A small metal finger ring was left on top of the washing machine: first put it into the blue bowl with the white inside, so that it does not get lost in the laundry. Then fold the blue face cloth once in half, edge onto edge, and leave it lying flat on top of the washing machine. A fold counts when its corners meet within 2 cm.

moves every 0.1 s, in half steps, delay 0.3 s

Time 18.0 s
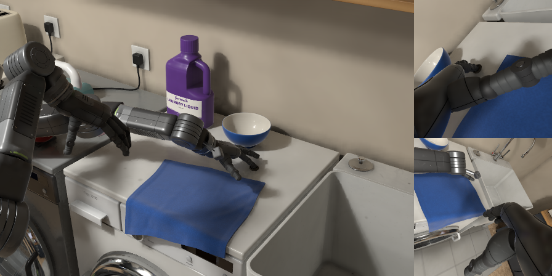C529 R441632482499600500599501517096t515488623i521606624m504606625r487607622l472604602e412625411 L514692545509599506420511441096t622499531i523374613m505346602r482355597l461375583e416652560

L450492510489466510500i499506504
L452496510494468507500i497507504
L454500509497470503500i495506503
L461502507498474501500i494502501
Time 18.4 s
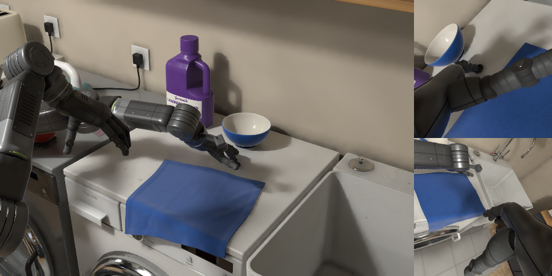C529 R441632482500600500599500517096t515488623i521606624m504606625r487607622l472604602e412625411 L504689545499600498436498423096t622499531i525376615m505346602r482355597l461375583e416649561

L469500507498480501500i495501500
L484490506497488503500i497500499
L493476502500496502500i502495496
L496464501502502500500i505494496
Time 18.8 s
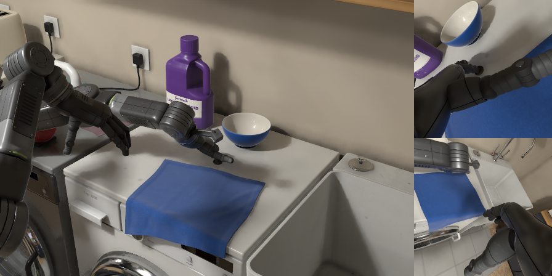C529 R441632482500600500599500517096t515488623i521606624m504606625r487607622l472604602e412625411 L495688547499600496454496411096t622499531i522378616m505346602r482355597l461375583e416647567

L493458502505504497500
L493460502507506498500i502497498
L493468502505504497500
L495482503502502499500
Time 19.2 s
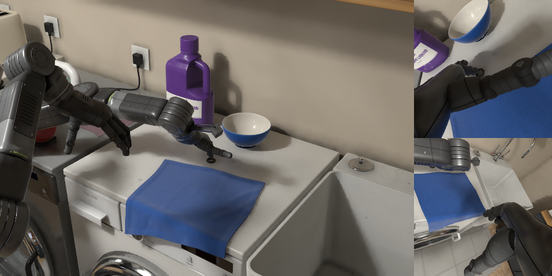C529 R441632482499600500599501517096t515488623i521606624m504606625r487607622l472604602e412625411 L493685547498600496459495409096t622499531i521378616m505346602r482355597l461375583e415646566

hold
hold
hold
Li500498499
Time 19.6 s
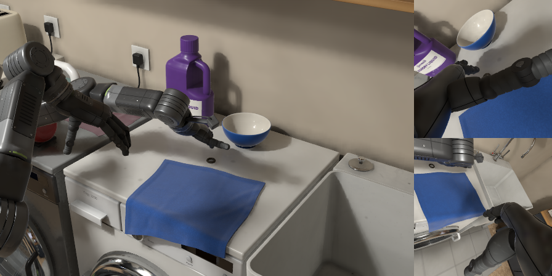C529 R441632482500600500599500517096t515488623i521606624m504606625r487607622l472604602e412625411 L493678548500600499456499410096t622499531i523378616m505346602r482355597l461375583e414642567

Lt497506518i499501500m499510510r500502503
Lt480515549i496507504m499551524r501527519l502509510
L498498501t453520570i493514507m500594506r505578517l509546522
Lt424515567i494515507m502596466r507599480l516578502
Lt417500546m503559453r507575451l515574467
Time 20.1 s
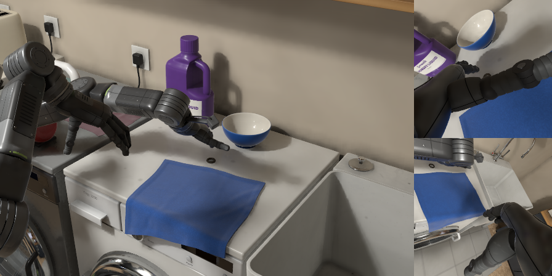C529 R441632482500600500599500517096t515488623i521606624m504606625r487607622l472604602e412625411 L493678548500600499456499410096t621500542i522378616m504352607r482356599l461375583e414642567

Lm502519467r503530452l504542457
Ll505511473
Lt490497501m500501494l503500492
L499498504t492496501i499503501r500500498l502499496
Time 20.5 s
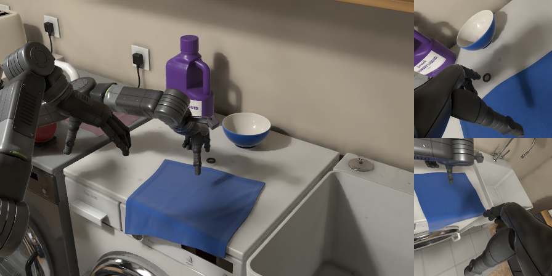C529 R441632482500600500599500517096t515488623i521606624m504606625r487607622l472604602e412625411 L493678548500600499456499410078t538517620i516393623m506455583r489459579l474459579e414643566

L503502511t494491502i500509502
L509506521500502500500t496488501i500511501
L511508528t499487500i500512500
L513508528500502498500t500490497i500511494
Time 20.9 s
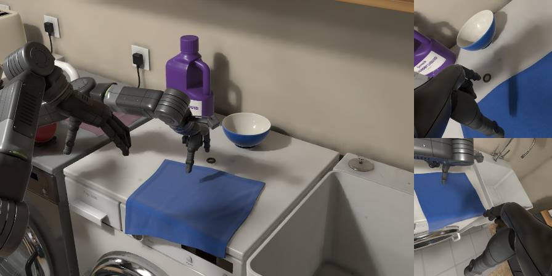C529 R441632482500600500599500517096t515488623i521606624m504606625r487607622l472604602e412625411 L493678548500600499456499410070t518511623i515396624m506457575r490460566l478461561e414643566

L511506528t500490492i500513486
L512506526t501488484i501512483
L512506526500502500500t500490485i501509488
L512508526t499495491i500503495
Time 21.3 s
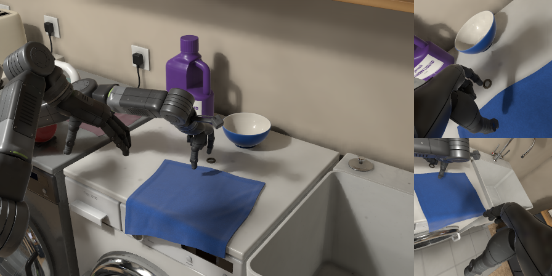C529 R441632482499600500599501517096t515488623i521606624m504606625r487607622l472604602e412625411 L496681553500600500455500411046t516496623i515413622m506457574r490460566l478461560e415644567

L512508526500502500500t500496496i500502499
L512508526t500498500i500503499
L512506526500502498500t500493500i501508498m500500497r500500498l501500498
L509504523t500499499i500501500m500499500r500500501l501500500
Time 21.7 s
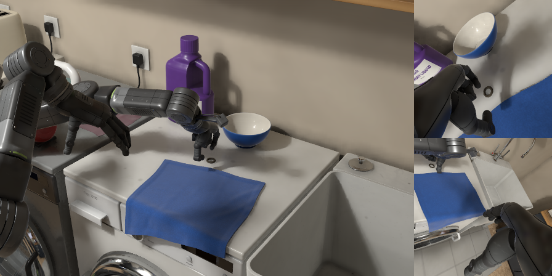C529 R441632482500600500599500517096t515488623i521606624m504606625r487607622l472604602e412625411 L499682558499600500454499411030t516485608i516424608m506457574r490460566l478461560e415646567

L504502517t501494498i501504499m500500499r500500499l500500499
Lt500501499i499496501m500500502r500500501l500500501
Lm500500501
Lt500503500
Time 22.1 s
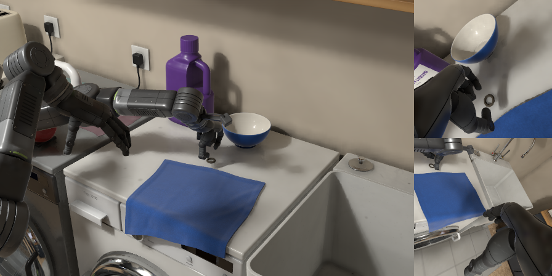C529 R441632482500600500599500517096t515488623i521606624m504606625r487607622l472604602e412625411 L502684563500600500453500412023t516480607i517428607m506456573r490460565l479461559e416647567

hold
L496508501
L494522500500496500500
L493530502e504508501
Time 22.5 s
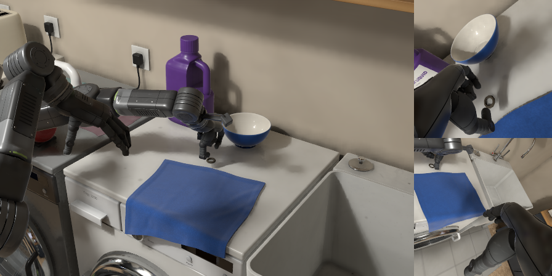C529 R441632482500600500599500517096t515488623i521606624m504606625r487607622l472604602e412625411 L503684563500600500453500412025t516481606i516425608m506456574r490460566l479461560e416647567

L495524503500496500500e500510500
L495516503e502510500
L494516500498498500500
L495510503
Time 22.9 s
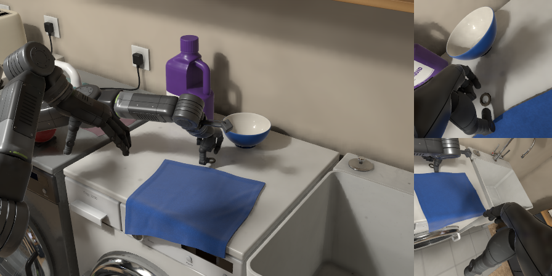C529 R441632482499600500599501517096t515488623i521606624m504606625r487607622l472604602e412625411 L502689563500600500455500411026t516481606i516425608m506456574r490460566l479461560e416649568

hold
hold
Lt500497500i500503500
Lt500495500i500505500
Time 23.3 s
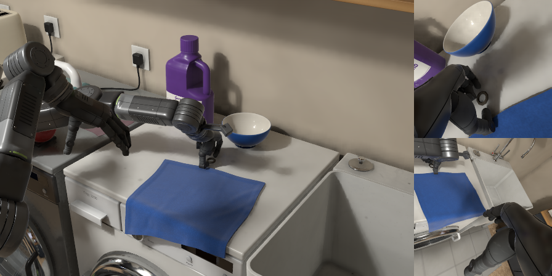C529 R441632482500600500599500517096t515488623i521606624m504606625r487607622l472604602e412625411 L502692563500600500456500410026t516481606i516425607m506456574r490460566l479461560e416650569

hold
Li500505500
Li500504501
Li500504501
Lt501497500i501504501
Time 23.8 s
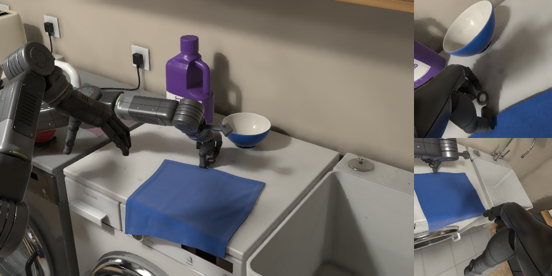C529 R441632482499600500599501517096t515488623i521606624m504606625r487607622l472604602e412625411 L502692563500600500456500410020t516478606i517430607m506456574r490460566l479461560e416650569

Lt501496500i501505500
Lt501496500i501505500
Lt500496500i500505500
Lt500499499i500502499m500500499l500500499
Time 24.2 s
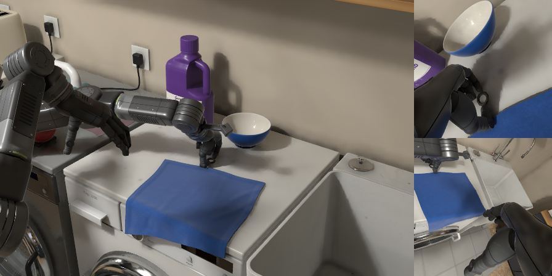C529 R441632482500600500599500517096t515488623i521606624m504606625r487607622l472604602e412625411 L502692563500600500456500410015t517476606i518434608m506456574r490460566l479461560e416650569

Lt500496498i500504498m500500497r500500497l500500497
Li501505498l501500497
Lm500500497r500500497
Lm500500497r500500497l501499498
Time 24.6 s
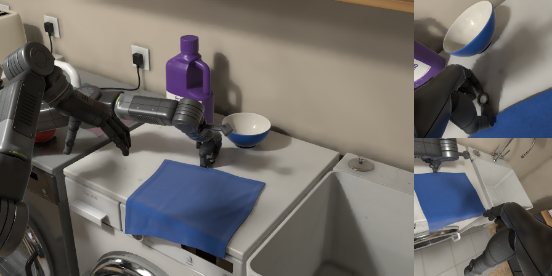C529 R441632482500600500599500517096t515488623i521606624m504606625r487607622l472604602e412625411 L502692563500600500456500410013t517474607i518436608m506456574r490460566l478461560e416650569

hold
Lt500496498m500500497r500500497l500500498
Lm500500497r500500497l500500498
L498494501
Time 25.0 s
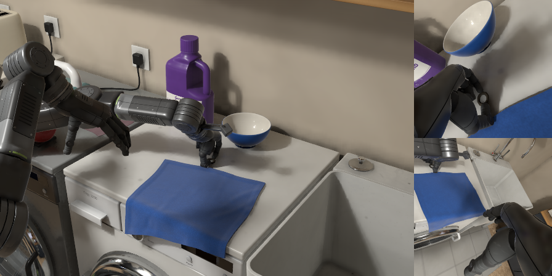C529 R441632482500600500599500517096t515488623i521606624m504606625r487607622l472604602e412625411 L502692563500600500456500410012t518473607i518436608m506456570r490460562l479460556e416650569

L498486501m500500497r500499498l500499498
L498478501
L497472503
L497468503502500499500m500499499r500499499l500500499
L499464506505500495500
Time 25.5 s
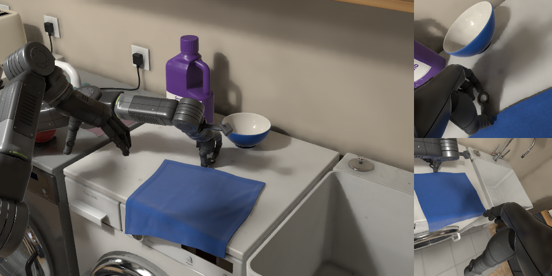C529 R441632482499600500599501517096t515488623i521606624m504606625r487607622l472604602e412625411 L502691563500600499456500410012t518472607i518435608m506456566r490460559l478460554e416650569

L504454509509500490500
L509442515513500483500
L517434521516502477500
L524434529518504472500
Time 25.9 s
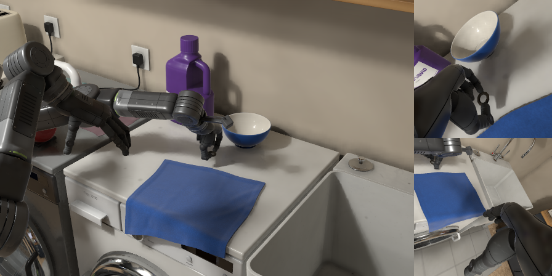C529 R441632482500600500599500517096t515488623i521606624m504606625r487607622l472604602e412625411 L503685564501600501456502410012t518472607i518435608m506455564r490459558l478459552e416647567

L532442537516506469500
L538452545514510469500
L545466549512512470500
L547482551507510471500
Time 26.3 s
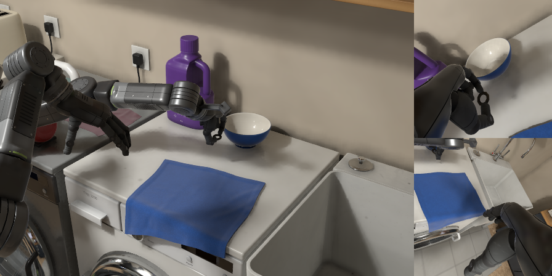C529 R441632482500600500599500517096t515488623i521606624m504606625r487607622l472604602e412625411 L507672568517598512456518412012t518472607i518435609m506455564r490458557l478459552e414642569

L545496549506508477500
L539502541504506483500
L525502525503504488500
L508500510
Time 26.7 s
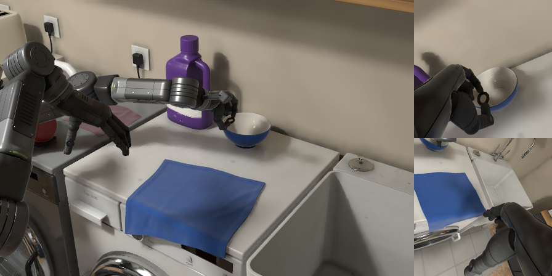C529 R441632482500600500599500517096t515488623i521606624m504606625r487607622l472604602e412625411 L518665577538591518456534417012t518472607i518435609m506455564r490458557l478459552e413642575

L497498503
hold
hold
R500500502 L498502501
